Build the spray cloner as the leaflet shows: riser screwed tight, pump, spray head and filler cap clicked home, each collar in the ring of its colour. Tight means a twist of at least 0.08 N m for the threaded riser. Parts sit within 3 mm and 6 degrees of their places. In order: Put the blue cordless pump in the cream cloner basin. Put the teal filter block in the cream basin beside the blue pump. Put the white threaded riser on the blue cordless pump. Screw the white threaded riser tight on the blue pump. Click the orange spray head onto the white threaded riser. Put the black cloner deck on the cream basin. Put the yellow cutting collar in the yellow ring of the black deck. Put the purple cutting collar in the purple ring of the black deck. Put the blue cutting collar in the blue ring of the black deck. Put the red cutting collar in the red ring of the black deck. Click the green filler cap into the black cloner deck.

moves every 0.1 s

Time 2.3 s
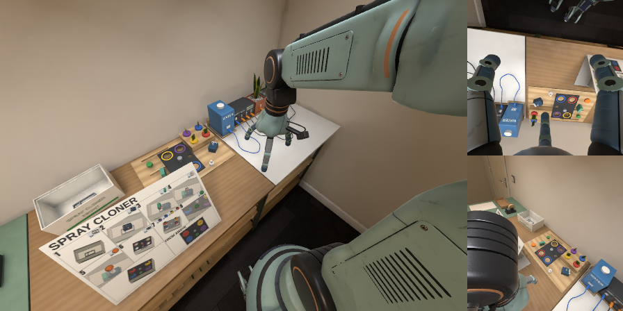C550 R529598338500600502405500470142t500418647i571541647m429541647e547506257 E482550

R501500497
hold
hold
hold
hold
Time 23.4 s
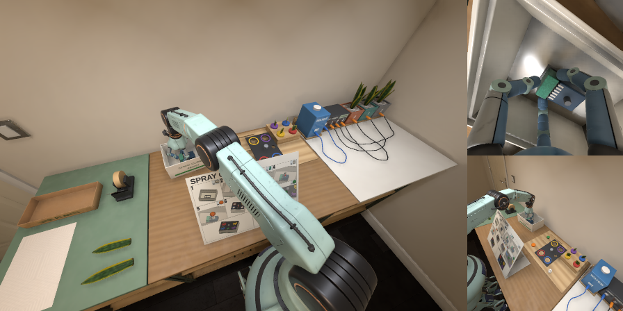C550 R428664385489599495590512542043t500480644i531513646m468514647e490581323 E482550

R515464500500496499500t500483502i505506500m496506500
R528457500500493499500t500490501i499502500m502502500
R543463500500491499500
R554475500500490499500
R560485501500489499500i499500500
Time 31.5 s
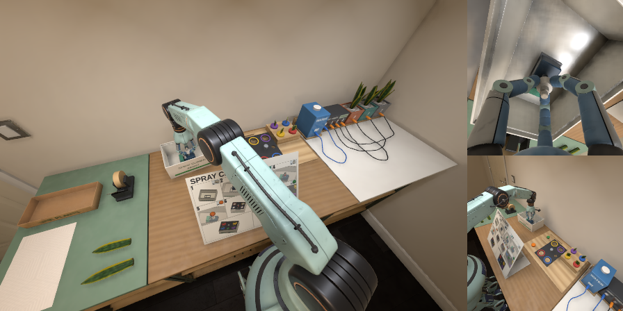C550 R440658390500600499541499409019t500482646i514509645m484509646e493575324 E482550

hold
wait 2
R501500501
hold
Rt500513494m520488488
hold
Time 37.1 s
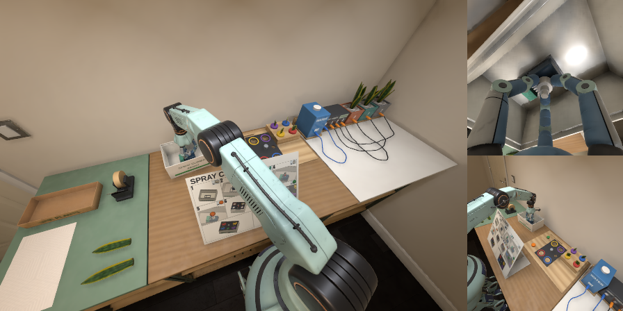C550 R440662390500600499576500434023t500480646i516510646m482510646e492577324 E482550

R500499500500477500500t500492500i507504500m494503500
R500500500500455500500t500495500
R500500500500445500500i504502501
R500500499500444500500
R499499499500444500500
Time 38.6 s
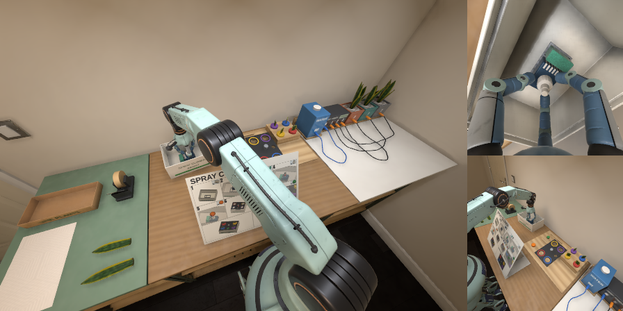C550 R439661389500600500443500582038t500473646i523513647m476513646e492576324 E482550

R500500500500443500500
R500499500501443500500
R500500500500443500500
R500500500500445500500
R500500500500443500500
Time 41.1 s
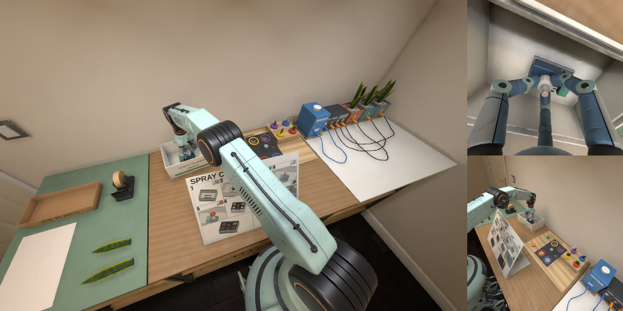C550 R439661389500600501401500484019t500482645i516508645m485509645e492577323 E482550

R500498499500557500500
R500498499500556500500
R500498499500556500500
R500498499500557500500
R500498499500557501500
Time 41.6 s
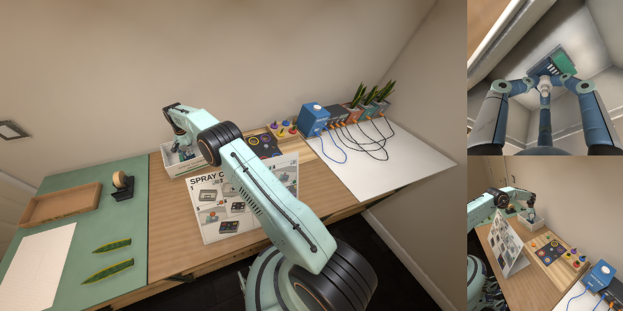C550 R439662389501600501437500578019t500482645i516509645m485509645e492577323 E482550

R499498499500556501500
R499498499500557500500
R500498499500557500500
R499498499500556501500
R499498499500556501500
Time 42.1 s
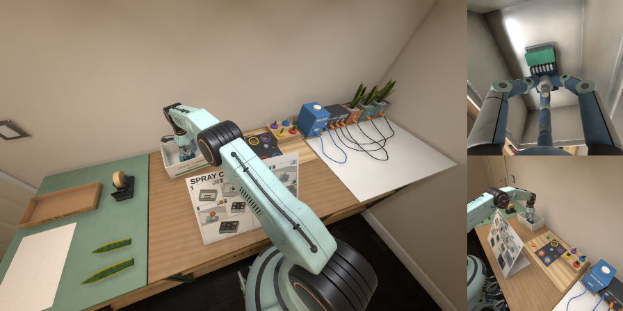C550 R439662389501600500538500592019t500482645i516509645m485509645e492577324 E482550

R499498500500556500500
R498498500500557500500i479487487m519486488
R498498500501557500500
R499498500501556500500
R499498500500557500500
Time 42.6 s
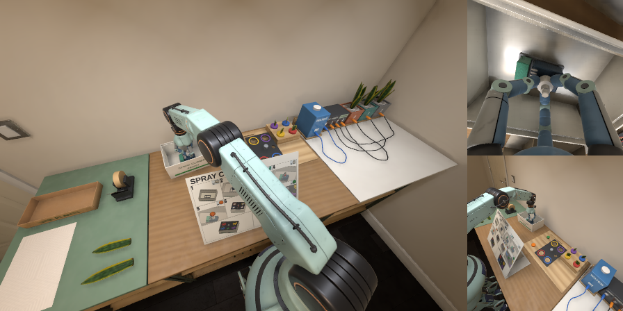C550 R439662389501600499599499510019t500482645i516509646m485508645e492577324 E482550

R499498500500556501500
R499498500501556500500
R499497500501552500500
R499498500500533500500
R499498500500512500500
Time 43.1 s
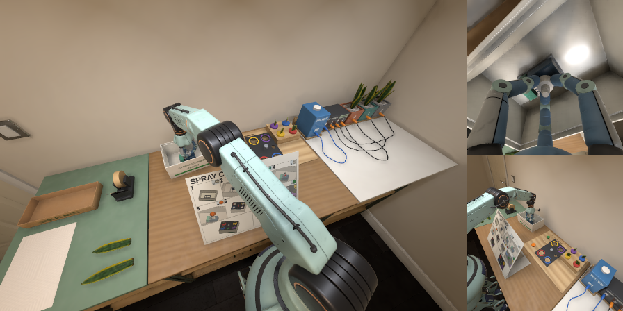C550 R439662389500600499575499434019t500482645i516509646m485508645e492577324 E482550

hold
hold
R500497500t500512494i484490490m514490491
R500496500t500504498i494496497m505496497
Rt500499500i501501500m499500500
R499497500500496500500t500497500i502502500m498501500
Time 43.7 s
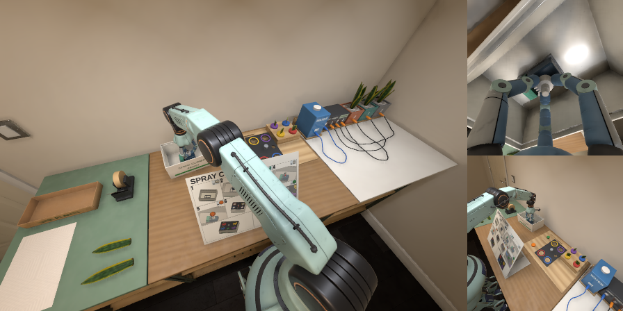C550 R439662389500600499575499434022t500481645i517510646m484509646e492577324 E482550

R499498500500476500500t500496500i504502500m496502500
R500500500500455500500t500493500i505503499m494504500
R500500500500445500500t500495501i505502500
R500500499500445500500i503502501m496502501
R500500499500444500500t500499501i501501501
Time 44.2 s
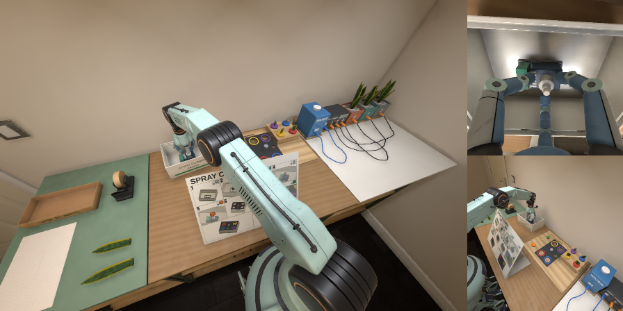C550 R439661389500600500600500506036t500474646i523513646m478513646e492577323 E482550

R501500500500444500500
R501500501500443500500
R500500501500444500500
R500500500500444500500
R500500500500444500500
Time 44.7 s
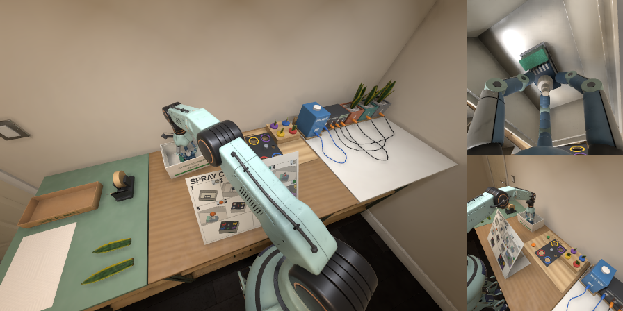C550 R439661389501600500544499590038t500473647i524514647m477513647e492576323 E482550

R500500500500443500500
R500500500499443500500
R500500500500443500500
R500501500500443500500
R500500500500444500500
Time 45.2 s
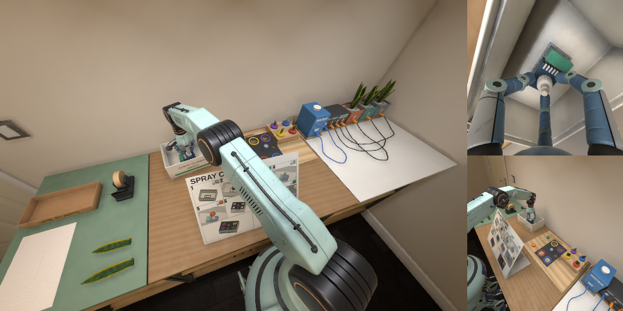C550 R439661389500600501443499582038t500473647i524514647m477513647e492576324 E482550

R500500500500443500500
R500499501500443500500
R500500501500444500500
R501500500500443500500
R501499500500443500500
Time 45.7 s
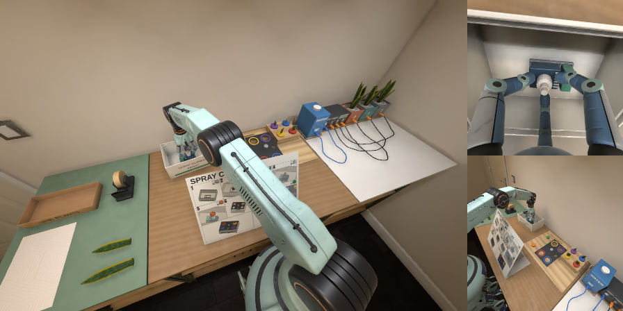C550 R439661389499600500401499490038t500473647i524514647m477513647e492577324 E482550

R500499500501444500500
R500500500501443500500
R500500500500443500500
R500501500500448499500
R500500500500468500500
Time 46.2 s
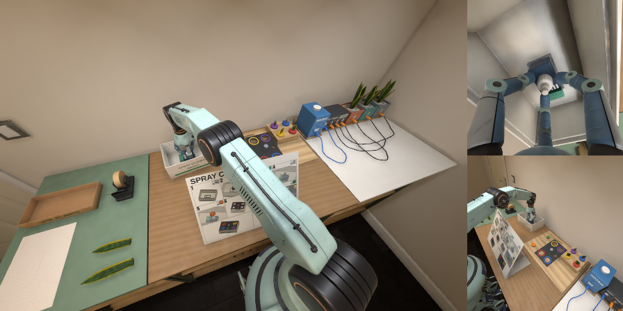C550 R440661389500600500458500409038t500473647i524514647m477513647e492577324 E482550

R500500500500488500500
R500500500
hold
hold
hold
Rt500505500i495497500m504498500
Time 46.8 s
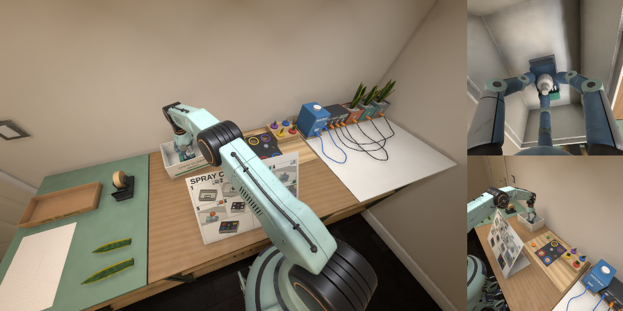C550 R440661389500600500468500405037t500474647i523514647m477513647e492577324 E482550

hold
Rt500505500i495497500m505498500
R500500500500504500500t500505500i495497500m505498500
R500501500500523500500t500505500i496497500m504497500
R500501500500544500500t500504499i494497498m505497498
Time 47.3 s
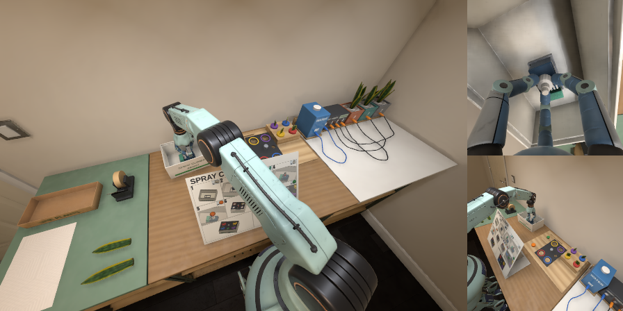C550 R440661389499600500447500415023t500481647i517509647m483510647e492577324 E482550

R500501500500555500500t500509495i487493492m511493493
R500501500500557500500t500515492i480489488m518490489
R500500500500556500500t500513493i483491490m515491491
R500499500500556500500t500514493i481490489m517490490
R500499499500555500500t500515492i480489488m518489489
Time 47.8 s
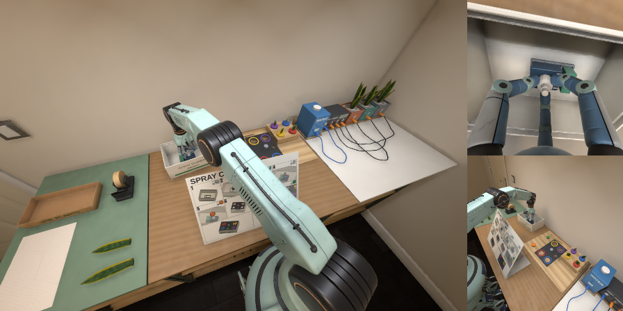C550 R439661389500600501400500505020t500482646i516509646m485509645e492577324 E482550

R499500499500557500500t500516492i479488487m519489488
R499500499500556500500
R500499499500556500500
R500500499500557500500m520488488
R500500500500556500500
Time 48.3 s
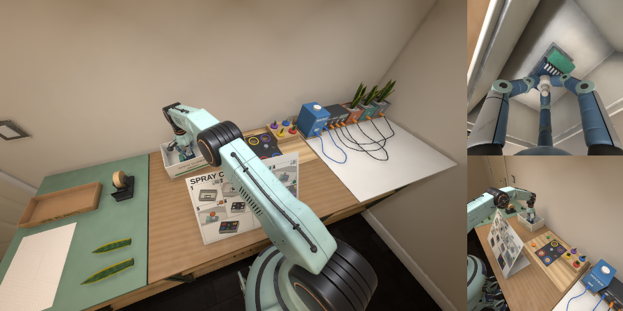C550 R439662389501600500456500590020t500482646i515509646m485509645e492577324 E482550

R500500500500556500500
R499500499500556500500
R499500499500557500500
R499500499500556500500
R499500499501556500500
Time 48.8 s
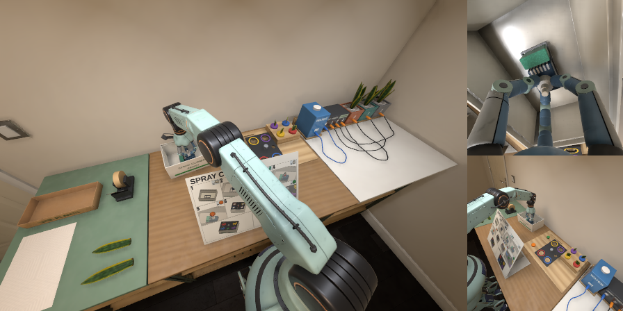C550 R439662389501600499557500582020t500482646i515509646m485509645e492578324 E482550

R499500500501557500500
R499500500500557500500
R499500499500555501500
R499500500500557500500i481487487m519488488
R499500500500556500500
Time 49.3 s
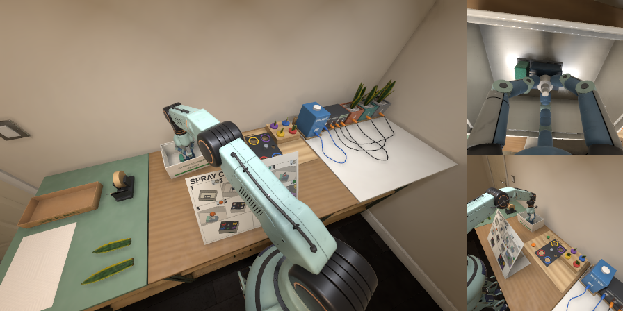C550 R439662390500600499599500489020t500482646i515509646m485510645e492577324 E482550

R499500500500556500500
R500500500500552500500
R500500500500533500500t500516492i479487487
R500500500501511500500
Rt500514493i481489489m516489490
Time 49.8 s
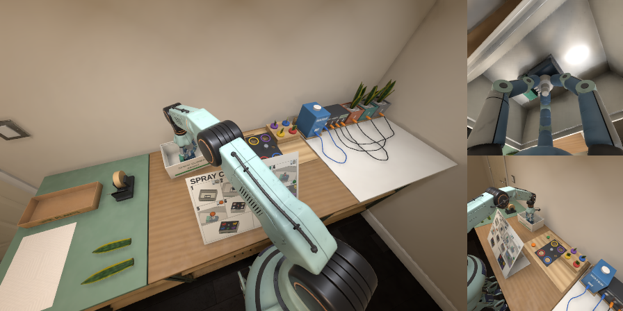C550 R439662390500600500576500435020t500482646i516509646m485509645e492577324 E482550

R499500500500500500500t500511495i485491492m512491493
hold
hold
R500499500t500509495i487492493m511493494
R500498500t500503498i495497498m504498498
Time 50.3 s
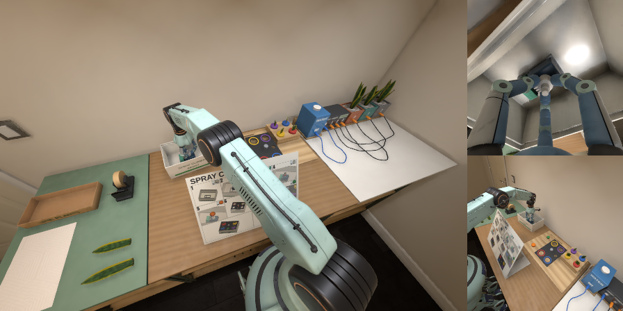C550 R439662390500600499576500435021t500482646i516509646m485509645e492577324 E482550

Rt500499500i501501500m499501500
R499499500500496500500t500497500i503502500m497502500
R500499500500476500500t500495500i504502500m496502500
R500500500500455500500t500494500i506503499m494503500
R500500500500446500500t500495501i504502500m495502501
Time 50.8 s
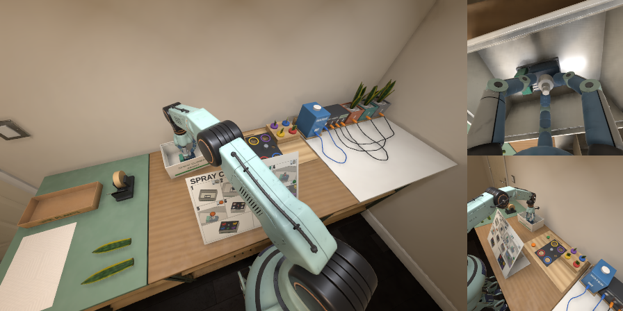C550 R439661390500600499597500474033t500475646i522512646m479512646e492577324 E482550

R500501500500445500500
R500500500500443500500
R500500500500443500500
R500499500500444500500
R500500500500443500500
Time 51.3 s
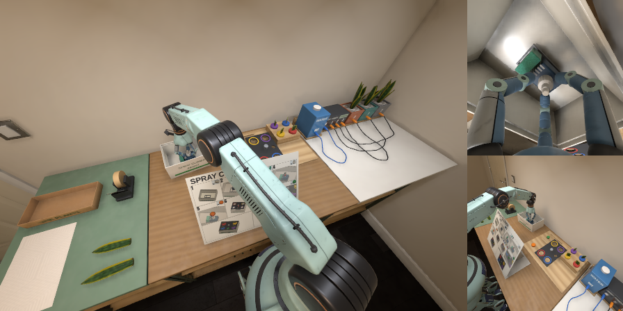C550 R439661389500600500570500572037t500473647i523513646m477513646e492577324 E482550

R500500500500444500500
R500500500500443500500
R500500501500444500500
R500500500500443500500
R500500500500443500500
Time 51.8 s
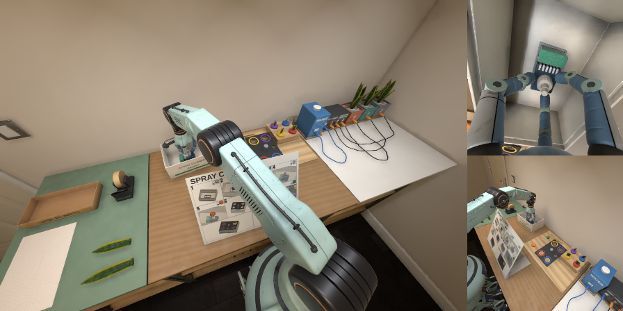C550 R439661389500600501470499596037t500473647i523513646m477513646e492577324 E482550

R500500500500444500500
R500501500500444500500
R500500500500443500500
R500500500500444499500
R500500500500444499500
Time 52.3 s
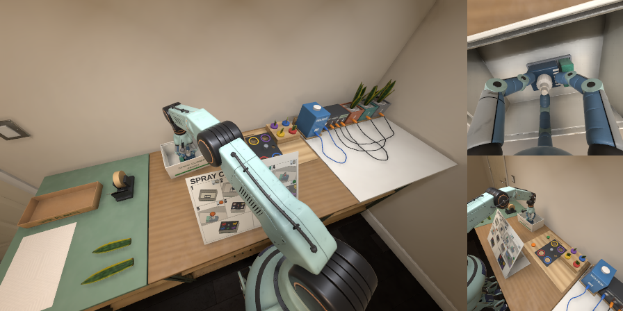C550 R439661389500600501402500521037t500473647i523513646m477513646e492577324 E482550

R500500499500443500500
R500500499500443500500
R500500500500443500500
R500500500500445500500
R500500500500443500500
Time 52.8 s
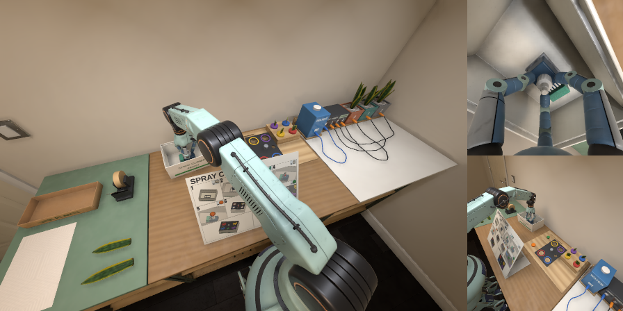C550 R440661389499600500434500425037t500473647i523513646m477513646e492577324 E482550

R500499500500448500500
R500500500500467500500
hold
R500500500500498500500
hold
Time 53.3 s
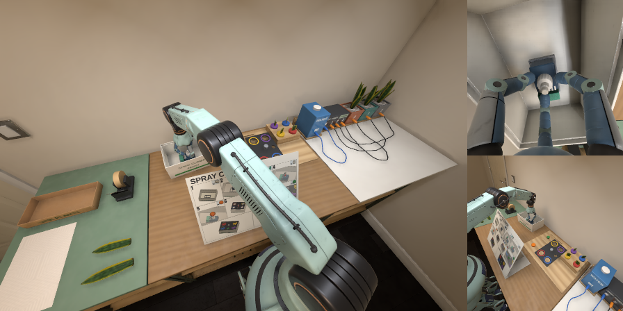C550 R439661389499600500469500405037t500473647i523513646m477513646e492577324 E482550

hold
R500501500t500505500i495498500m504498500
Ri492495500
R500501500t500505500i496498500m504498500
R500500500500504500500t500505500i496498500m504498500
R500500500500524500500t500505500i499500500m504498500
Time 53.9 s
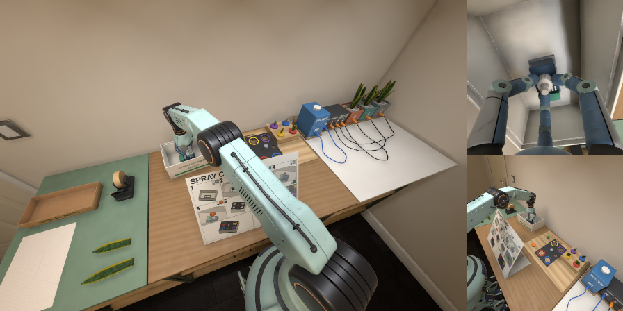C550 R439661389499600500462500407025t500480647i518510647m482510647e492577324 E482550

R500500500500545500500t500503499i496498499m503498499
R500501500500554500500t500509496i488493494m510494495
R500500499500555500500t500515492i480489489m517490490
R500500499500557500500t500515492i481489489m517490490
R499499500500558500500i482490490
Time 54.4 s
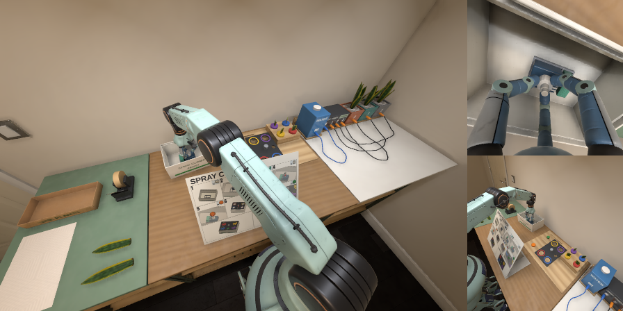C550 R439662389500600501401500483020t500481646i515509646m484508646e492577324 E482550

R500499500500557500500i483490490m517491490
R500499500500557500500i482490489m518491490
R500499500500557500500t500515492m518491489
R499499499500557500500i481489488
R499499499500557500500
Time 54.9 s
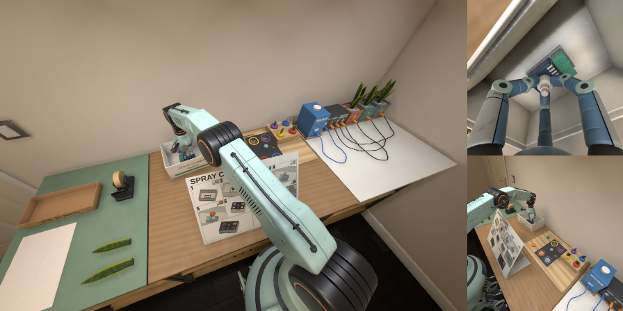C550 R439662389501600500438500579020t500482646i515509646m484509646e492577324 E482550

R500499499500556500500t500516492i480489488m519489488
R500499499500556500500i480488487m521489487
R499499499500557500500t500516492i479488487m521488487
R499499499500557500500
R500499499500554500500
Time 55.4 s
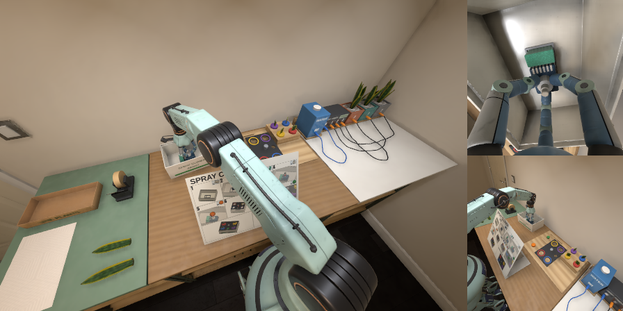C550 R439662389501600500538500592020t500483645i516507646m486512645e492578324 E482550

R500499499501544500500i478491487m519485487
R500499500501536500500i477493487m517483487
R500499500500532500500t500514493i477495488m515480488
R500499500500531501500
R500499499500530500500i476497488m513478488
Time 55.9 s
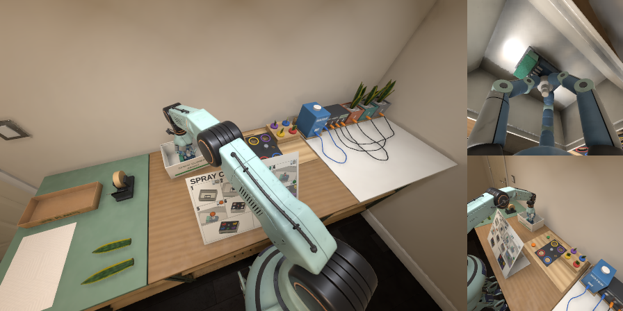C550 R439662390500600500587500550019t500483645i516503645m488515645e492577324 E482550

R500499499500529500500i476499489m512477489
R500499499500521500500i476502489m511476489
R500500499500494500500i477504490m509474489
R500500498m509473488
hold
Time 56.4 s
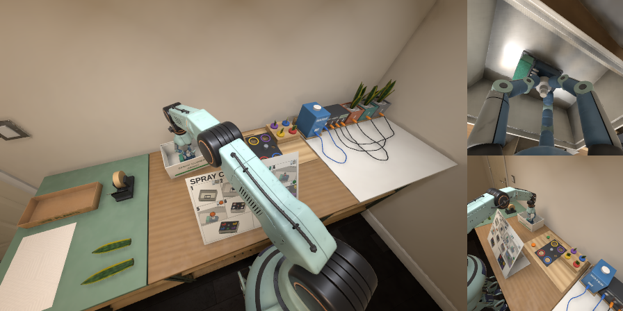C550 R439662390500600500592500540019t500482646i511509645m486514646e492578324 E482550

Ri482498490m511473487
Ri486495491
R499500497500501500500i488493492
R499500496500506500500
R499500496499511500500t500518491i488493493m512473486
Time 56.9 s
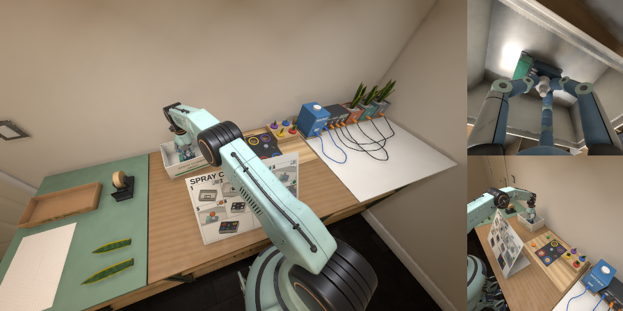C550 R439662390500600500594500534019t500481646i510511644m487513645e492577324 E482550

R499500497499513500500
R499500497500513500500t500519490i486493492m512472486
R500500499500499500500
R499500500500494500500t500518491m513474486
R499500500i485491491m515477486
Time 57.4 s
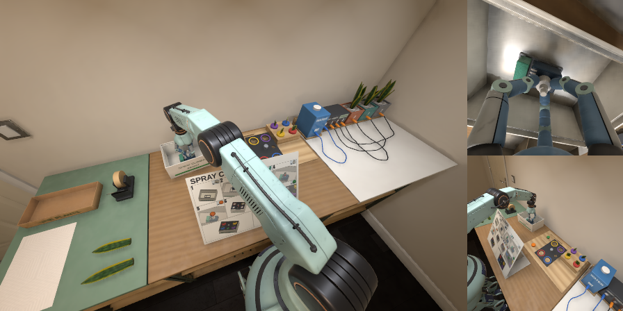C550 R439662390500600500596500527020t500481646i511511644m483509646e492578324 E482550

hold
Ri487490492m516478486
Rt500516492i488491493m518483487
Rt500508496i494496497m508492495
R499499499t500499500i500501500m499500500
Rt500498500i502501500m497500500
R499498500t500496500i503502500m496501500
R500490500500498500500t500493500i509503500m494502500
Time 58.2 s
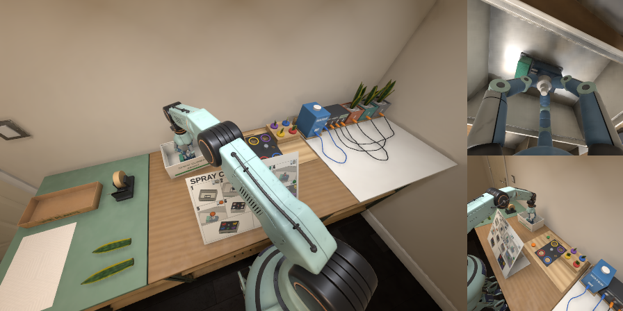C550 R439661390500600500596500527027t500477646i514513645m480511646e492577324 E482550

R501480500500497500500i510502501m494503500
R509466498500491500500m497502500
R520454496500482500500i504500501
R535454494500475500500
R549466492499470499500
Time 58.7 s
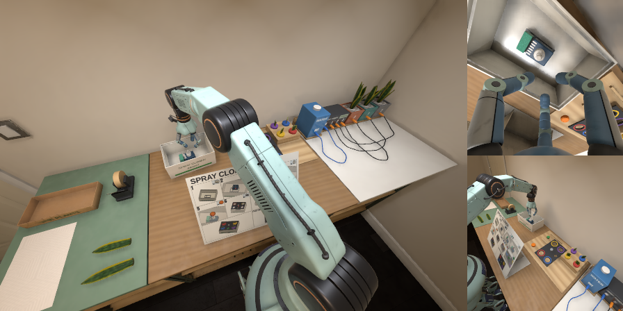C550 R450641388500600500583500555039t500472646i523514646m476514646e499559321 E482550

R559480489499466499500i501500500
R564491487500463500500
R566496486500461499500
R565498486499460499500
R564499486499460499500
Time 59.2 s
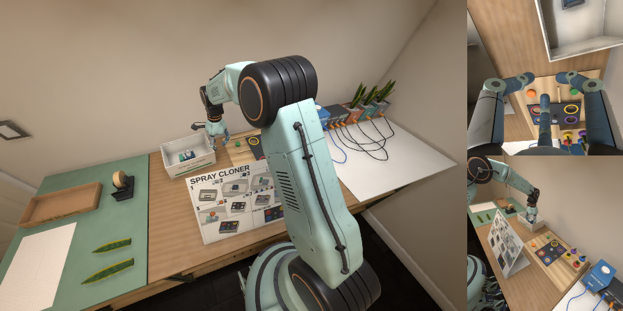C550 R484637381500600500527500596039t500472646i524514646m476514646e518535313 E482550

R563501487500462499500
R562508487500463499500
R561518487499464499500
R550532490499468499500
R537545493500473499500
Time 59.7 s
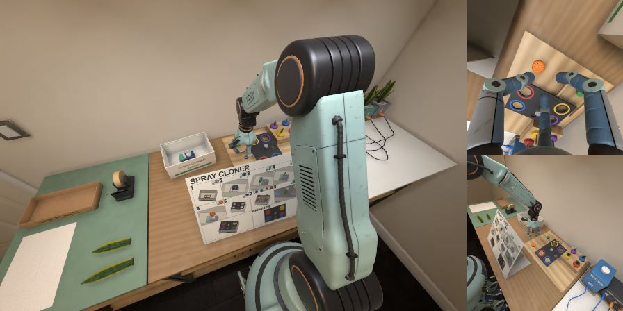C550 R515647374500600500463499593039t500472646i524514646m476514646e532527309 E482550

R521545497500480499500
R509534500500487499500
R503520500500494499500
hold
R500501500
